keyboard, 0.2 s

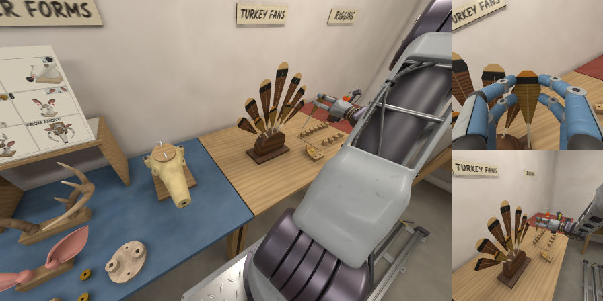R 470 300 727, -31 6 95, 88 39 27, 34, tips 19 -25 146, 18 25 146, -18 25 146, -18 -25 146. Base. Camera 590, 0 65 76, 100 0 0

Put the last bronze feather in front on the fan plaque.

> a31 r2 s3 k1 q5 j4 x14
